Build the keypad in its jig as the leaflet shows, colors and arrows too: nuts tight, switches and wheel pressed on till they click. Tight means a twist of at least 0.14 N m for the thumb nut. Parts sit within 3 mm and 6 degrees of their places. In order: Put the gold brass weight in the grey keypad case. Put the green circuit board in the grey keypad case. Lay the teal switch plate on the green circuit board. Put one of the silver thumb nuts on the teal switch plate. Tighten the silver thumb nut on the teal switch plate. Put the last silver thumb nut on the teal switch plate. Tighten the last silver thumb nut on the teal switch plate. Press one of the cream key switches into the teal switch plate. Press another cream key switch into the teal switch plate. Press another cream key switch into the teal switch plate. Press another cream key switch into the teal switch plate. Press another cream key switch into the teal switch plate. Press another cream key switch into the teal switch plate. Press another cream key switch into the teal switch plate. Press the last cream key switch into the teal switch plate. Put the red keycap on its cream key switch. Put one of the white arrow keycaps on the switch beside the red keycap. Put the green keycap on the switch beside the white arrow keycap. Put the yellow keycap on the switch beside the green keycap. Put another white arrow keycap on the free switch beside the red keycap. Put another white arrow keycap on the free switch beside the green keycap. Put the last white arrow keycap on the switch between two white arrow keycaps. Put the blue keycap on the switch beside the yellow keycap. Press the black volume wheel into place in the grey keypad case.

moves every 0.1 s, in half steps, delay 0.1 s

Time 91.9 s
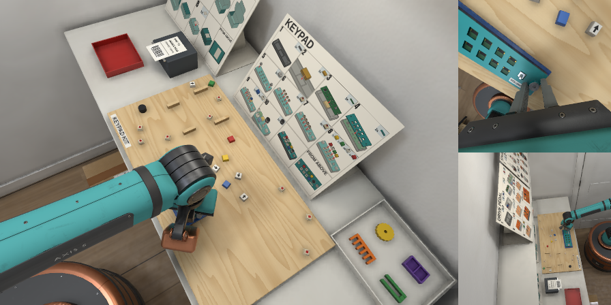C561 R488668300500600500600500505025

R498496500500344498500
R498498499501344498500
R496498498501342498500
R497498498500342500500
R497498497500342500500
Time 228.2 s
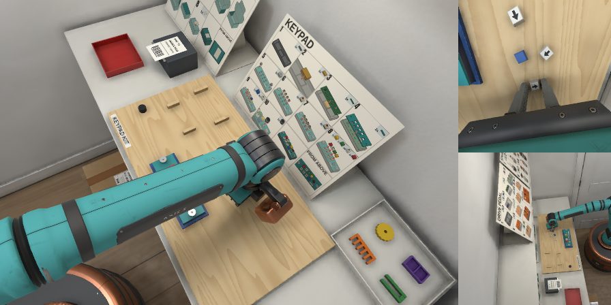C561 R521674313500600500574499567028

hold
hold
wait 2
R497490500
R496480502500498500500
R487454502500484500500
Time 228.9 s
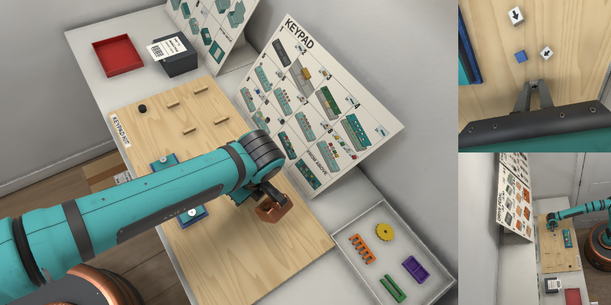C561 R521673313500600500574500567017

R473432505500464500500
R440426514500438500500
R405436525500418500500
R376456531500402500500
R361472535500392500500
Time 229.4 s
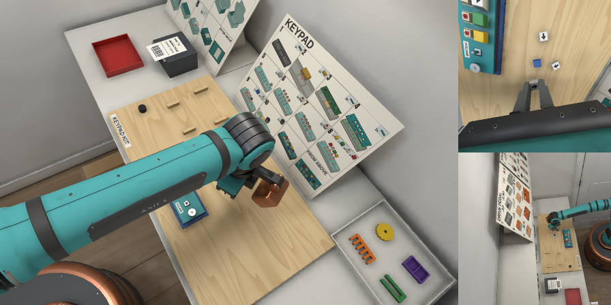C561 R509662316500600500543500590017

R351484536500388500500
R346492538501386502500
R347500536500392502500
R354506532502400502500
R378514525502422500500
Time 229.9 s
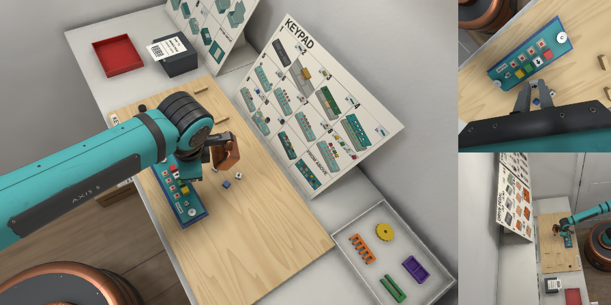C561 R478661324500600500466500594017

R406520520502446501500
R441516512502470501500
hold
hold
hold
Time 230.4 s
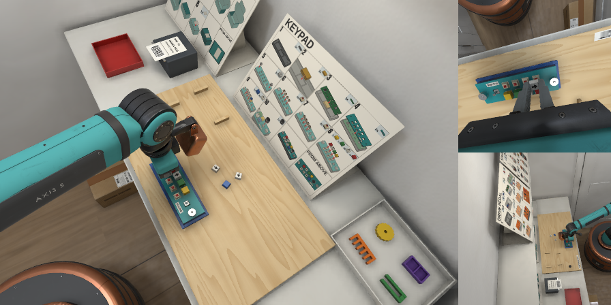C561 R469663326500600501449500586017

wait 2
R498504499
R497510501
R497514501
R497514501
hold
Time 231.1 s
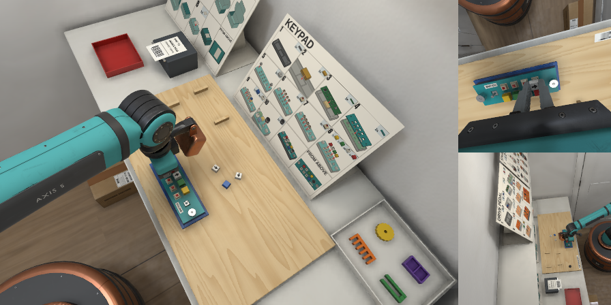C561 R468665327500600501449499586017

hold
hold
hold
R499498497500500500515
R499498497500500500505
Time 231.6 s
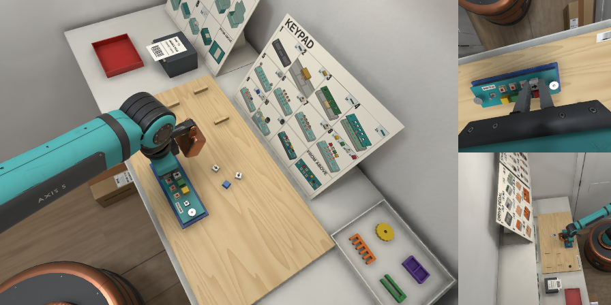C561 R468666327500600501449499586017

hold
hold
R498496499
R498486499
R502476501500498500500
R520466505500492500500
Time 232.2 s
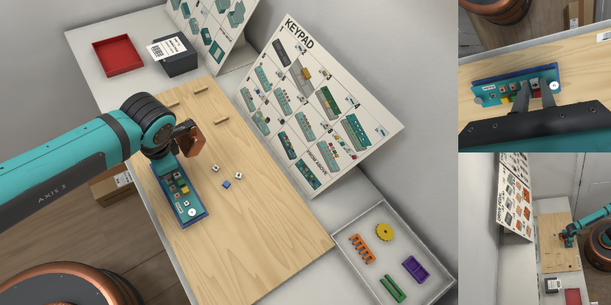C561 R468665327500600501449499586022

R545464510500484500500
R577472516500474500500
R597484519500466500506
R610492520500460500500
R614496518500458500500
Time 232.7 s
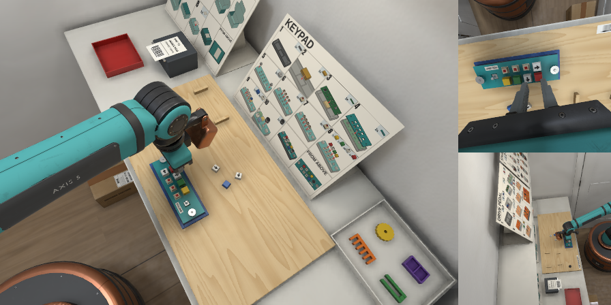C561 R479660329500600501438499578028

R612506519500458500500
R605518520499462499500
R582532517499470499500
R554536512500480497500
R528528504
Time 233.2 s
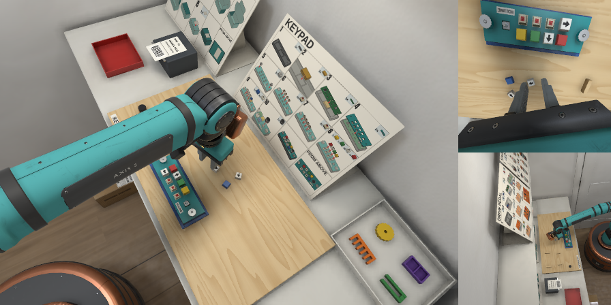C561 R499664333499600500420500561028

R513516501502496499500
hold
hold
R499498498
hold
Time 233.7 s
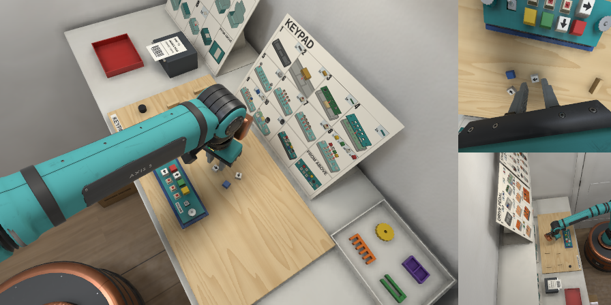C561 R502667334500600500419500558028

R497500500
R497512500
R496526501
R496536498
R496538498
R498526497
hold
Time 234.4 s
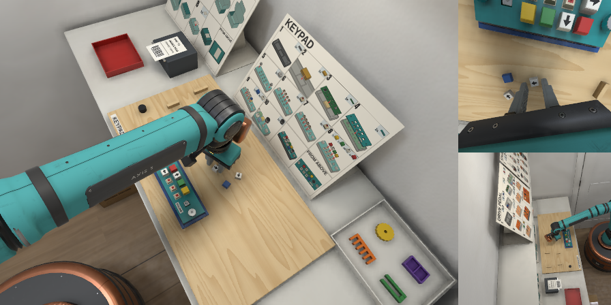C561 R501673334500600500419500558028

R499504498
hold
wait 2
R500500500
hold
R502500499
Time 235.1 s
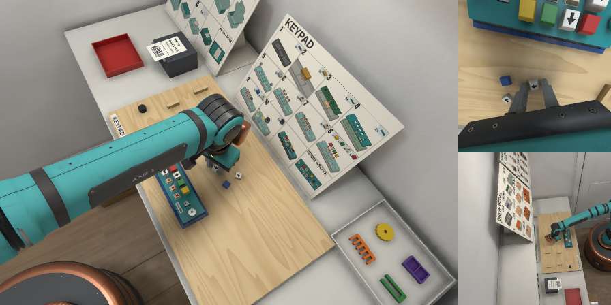C561 R501674334500600500419500558028

hold
hold
R499498498
R499498498500502500472
hold
hold
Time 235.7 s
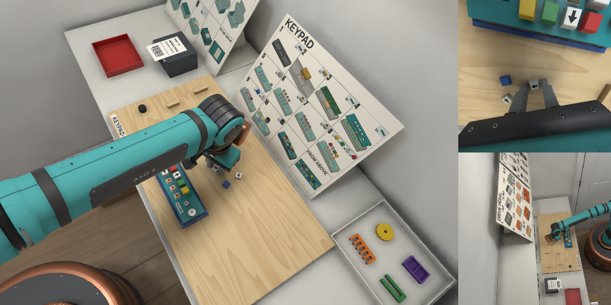C561 R502674334500600500419500558017

R499498498500500500500
R499496498
R500490500
R499478498
R493458497500506500500
R481440491500514500500
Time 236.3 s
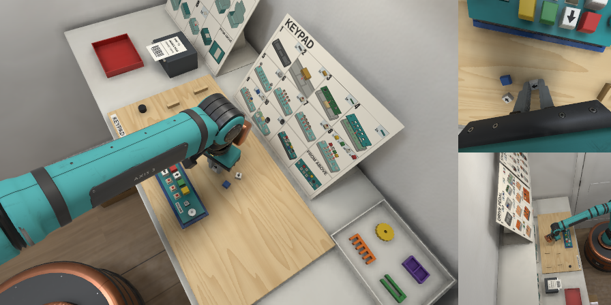C561 R502673334500600500419500559017

R460430475500524500500
R435432457500534500500
R414448444500540500500
R399468434500542500500
R394486433500542500500
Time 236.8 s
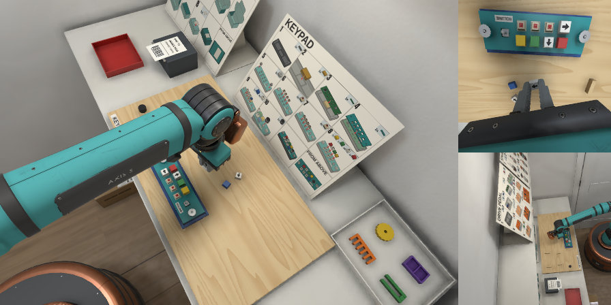C561 R492661328500600500431500573017

R396498433500538500500
R414508444500530500500
R439516458
R466514475499510502500
hold
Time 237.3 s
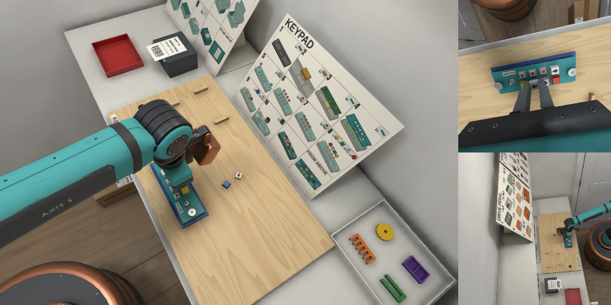C561 R475662317500600500448500586017

hold
hold
hold
hold
R498506499
R498512499
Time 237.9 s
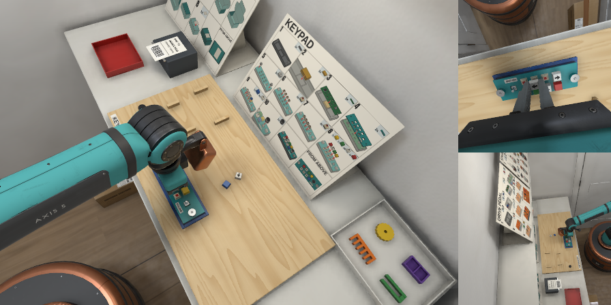C561 R474663317500600500449500586017

R498516499
R498514499
hold
hold
hold
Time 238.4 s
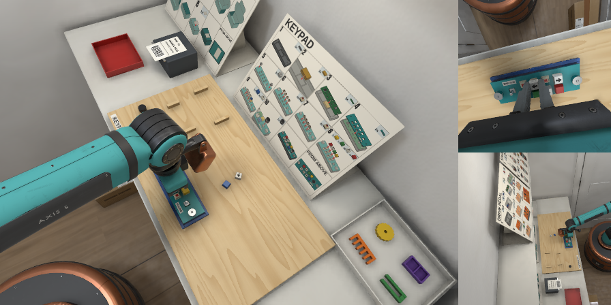C561 R474666317500600500449500586017

hold
R498498499500500500515
R498498499500500500505
hold
hold
R499496497
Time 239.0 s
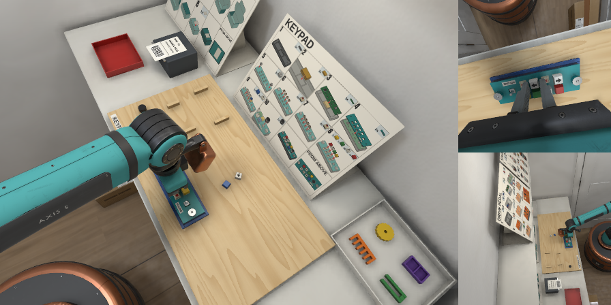C561 R474666317500600500449500586022

R501486498
R505476499501502498500
R531466507501514498500
R561462515500530500500
R594472525500550500500
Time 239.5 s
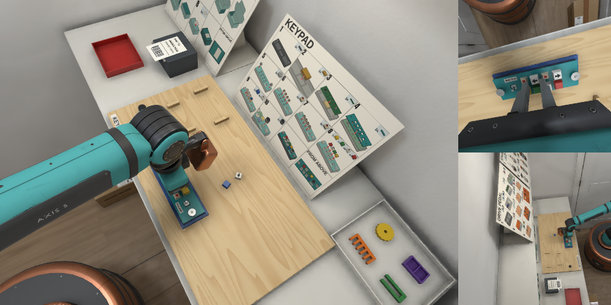C561 R478662317500600500454500589022

R618482533500566500506
R633492535500576500500
R640498537500580500500
R642510536500580500500
R635520536500574500500
